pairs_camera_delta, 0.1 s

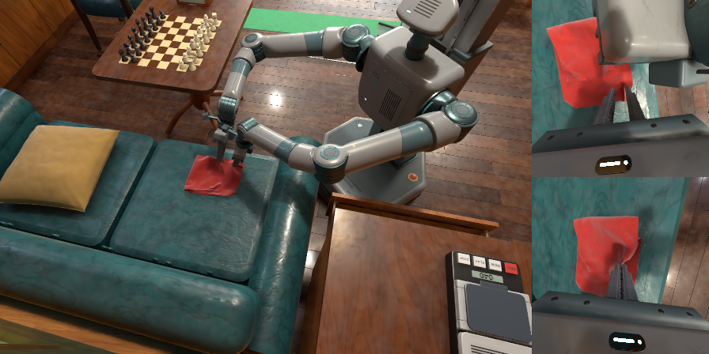R -205 -82 1336, -22 76 62, 24 -57 78, 2. L -131 -68 1314, -26 41 87, 23 -85 47, 24. Camera 1604, -5 -49 -87

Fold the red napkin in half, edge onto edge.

R: position x=+1 y=+7 z=+7 rotation rx=+9.6 ry=+3.7 rz=-3.3 grip=-2 | L: position x=+0 y=+0 z=+0
